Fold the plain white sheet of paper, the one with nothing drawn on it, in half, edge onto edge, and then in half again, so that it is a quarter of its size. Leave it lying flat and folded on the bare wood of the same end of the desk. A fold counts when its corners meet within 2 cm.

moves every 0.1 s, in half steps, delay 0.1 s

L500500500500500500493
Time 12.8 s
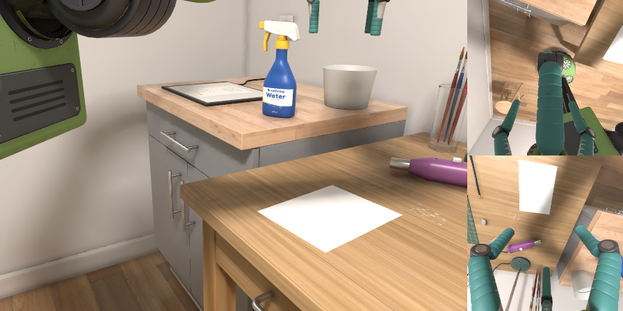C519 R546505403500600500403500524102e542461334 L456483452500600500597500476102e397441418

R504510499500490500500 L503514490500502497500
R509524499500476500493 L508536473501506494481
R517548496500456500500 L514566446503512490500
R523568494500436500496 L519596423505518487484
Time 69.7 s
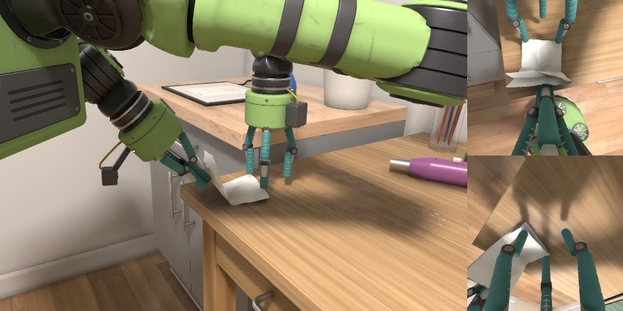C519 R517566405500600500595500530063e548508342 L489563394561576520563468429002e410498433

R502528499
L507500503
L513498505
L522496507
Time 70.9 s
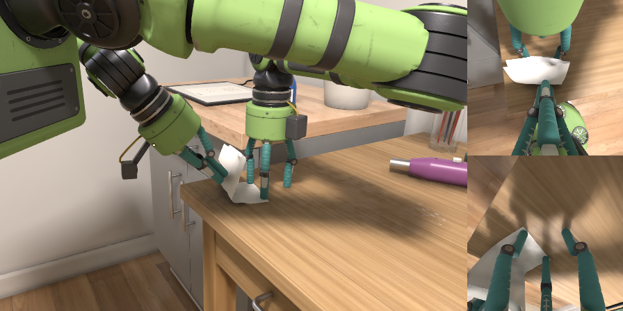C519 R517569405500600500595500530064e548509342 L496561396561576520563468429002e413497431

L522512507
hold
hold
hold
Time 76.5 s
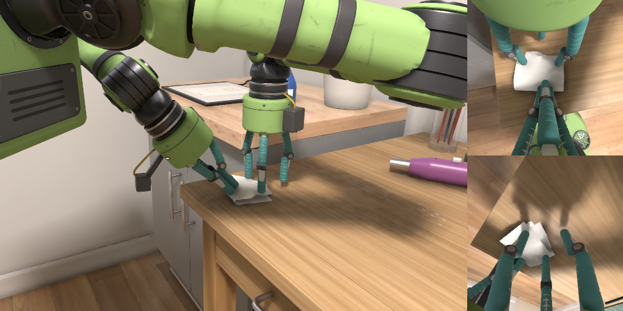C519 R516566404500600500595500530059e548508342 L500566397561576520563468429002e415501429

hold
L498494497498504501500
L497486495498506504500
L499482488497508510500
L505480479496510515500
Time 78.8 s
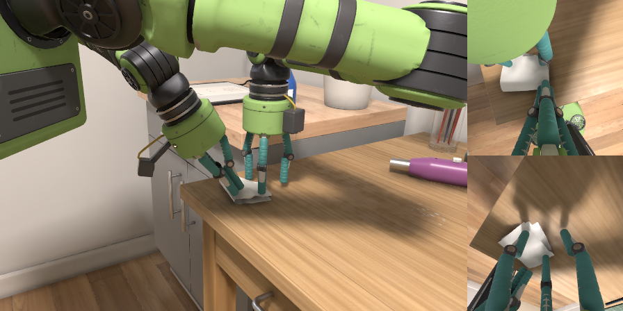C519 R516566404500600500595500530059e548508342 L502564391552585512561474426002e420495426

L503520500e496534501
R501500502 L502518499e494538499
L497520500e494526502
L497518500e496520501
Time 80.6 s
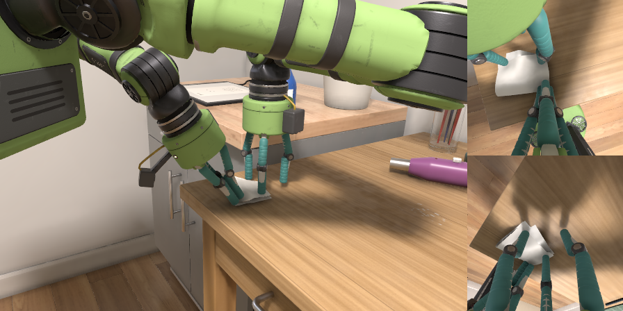C519 R516566404500600500595500530059e548508342 L502568391552585513561473426002e419502426

R504466502
R510462503
R525466507
R541472513
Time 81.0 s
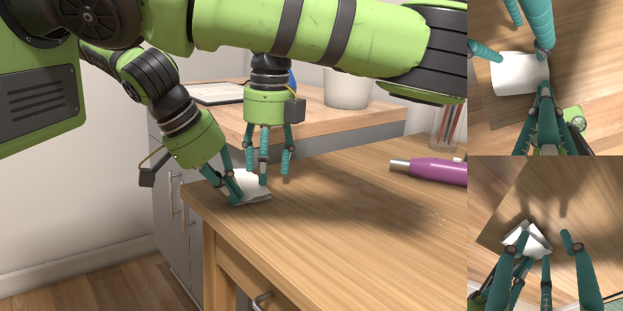C519 R516562405500600500595500530059e548507342 L502568391552585513561473426002e419502426

R553488516
R553502516
R538508512
hold
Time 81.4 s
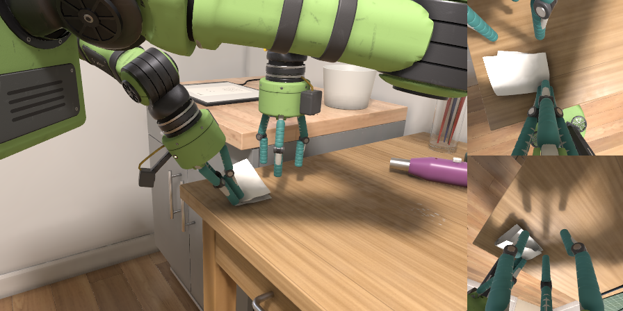C519 R523560407500600500595500530059e548505342 L502568391552585513561473426002e419502426

R510504503
hold
hold
hold
R488496494493504497500e499504513
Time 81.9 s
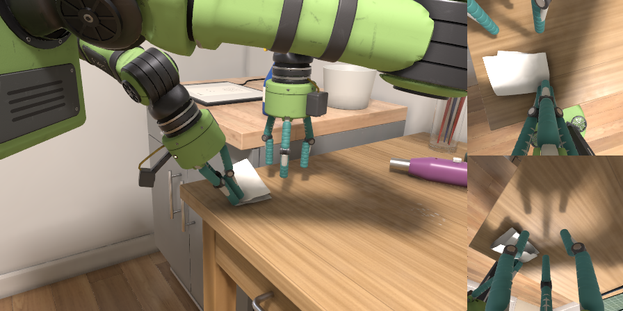C519 R525560408500600500595500530059e548505342 L502568391552585513561473426002e419502426

R476494487487508495500e498512526
R463500482482510495500e495524535
R461512483482512495500
R469526487483510497500
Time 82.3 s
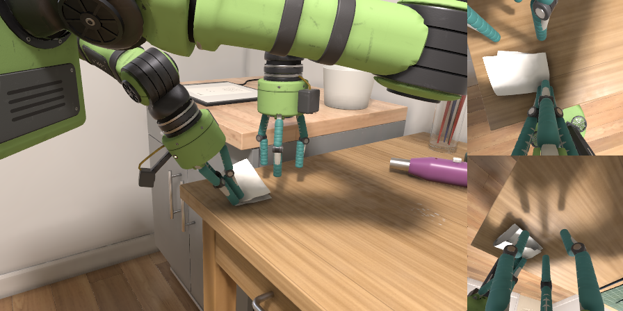C519 R522560406502600494596500527059e548506344 L502568391552585513561473426002e419502426

R483538493488508496500
R492544499492504499500
R497544500494502499500
R500534500
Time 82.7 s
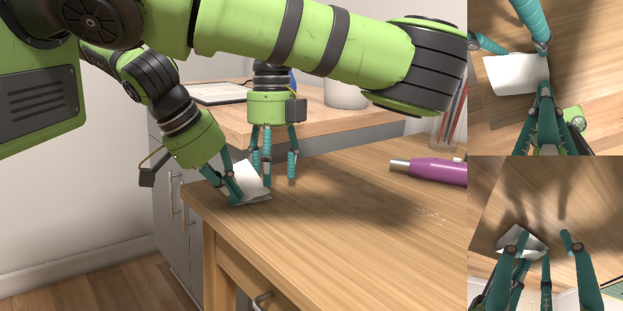C519 R519566404503599487597500523059e547512349 L502568391552585513561473426002e419502426

R500520500
hold
hold
hold
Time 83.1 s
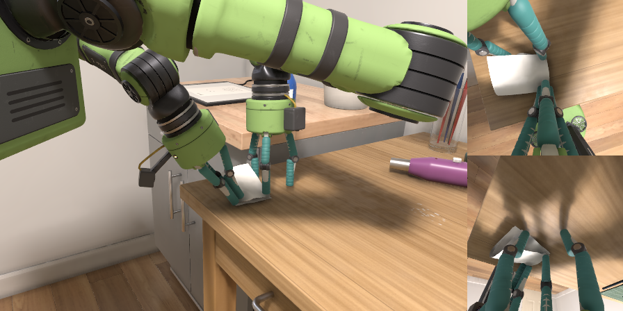C519 R518568404503599487597500523059e546513349 L502568391552585513561473426002e419502426

hold
R501506502503498500500
R501506504503496500504
R501506504506492501500
R500506507506492501506
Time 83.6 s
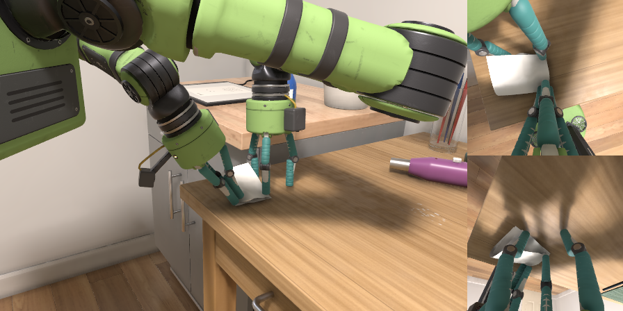C519 R518568405503599488597500524061e547513348 L502568391552584513561473426002e419502426

R500506507506492501500
R500506507506492501504
R500506507506492501500
R500506507504492502504
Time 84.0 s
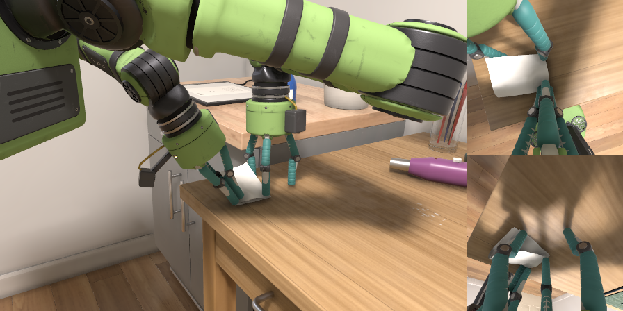C519 R518568405503600491596500528071e547512348 L502568391552585513561473426002e419502426

hold
hold
hold
hold
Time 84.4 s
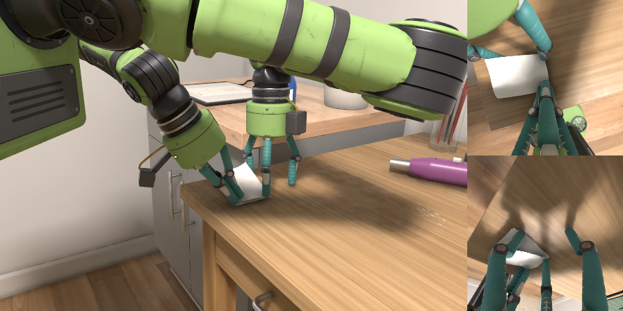C519 R518569406502600493595500531075e547512347 L502568391552584513561473426002e419502426

R501500504490500497500
R501496504483500493500
R499492506474498491500e487522558
R501492504473498490500e489514557
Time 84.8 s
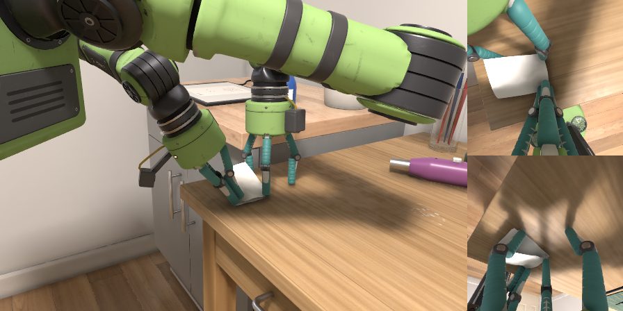C519 R518568406503599488595500531075e546513349 L502568391552584513561474426002e419502426

R501494504480498492500
hold
hold
hold
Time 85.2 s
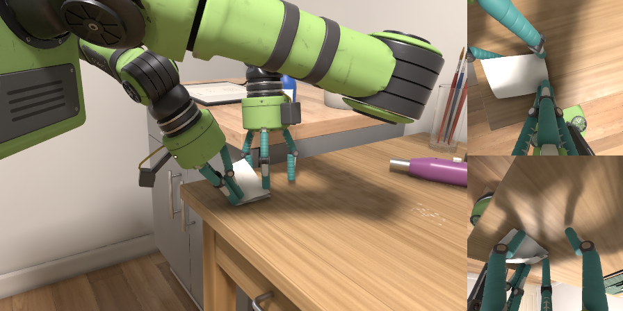C519 R518567407507597478595500532075e545515357 L502568391552584513561473426002e419502426

hold
R501502502503498500500
R501504504507496503496e506486491
R501506504512494504500
R499508506516494506500
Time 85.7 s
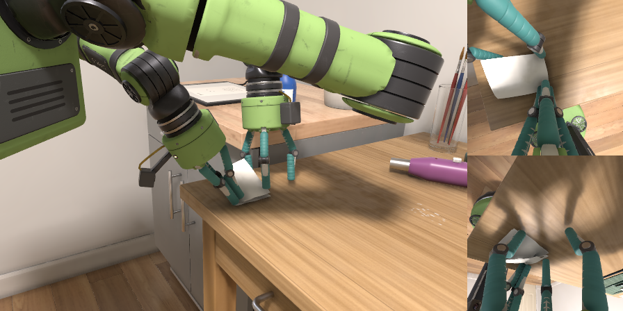C519 R518567407507597479594500533074e545515357 L502568391552585513561473426002e419502426

R501510504517496507500
R501510504516496506503
hold
R501504504507498503500
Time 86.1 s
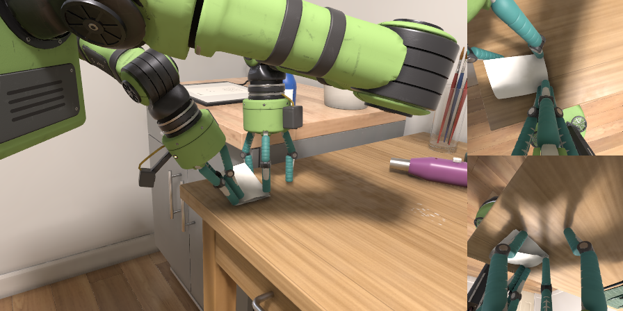C519 R518568408505599487594500535071e546512352 L502568391552584513561474426002e419502426

hold
R501502502
hold
hold
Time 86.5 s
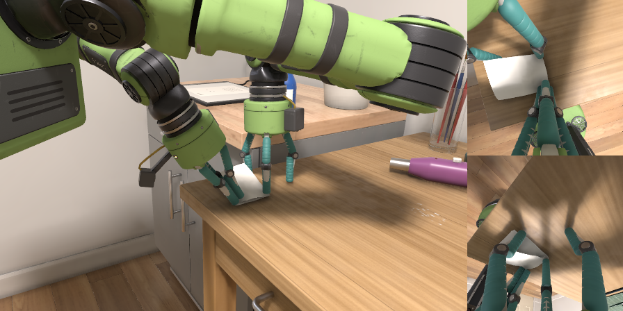C519 R518569408504599491593500536074e547511351 L502568391552585513561473426002e419502426

hold
hold
hold
R501500502504502502500
R503498500508504501500
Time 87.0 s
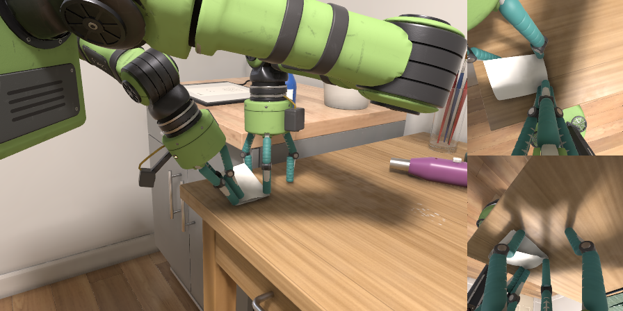C519 R518569408504599491593500536074e547511351 L502568391552585513561473426002e419502426

R502496499510504503500
R503496498508504501497
R502496496504504502500
R502498496501504502496
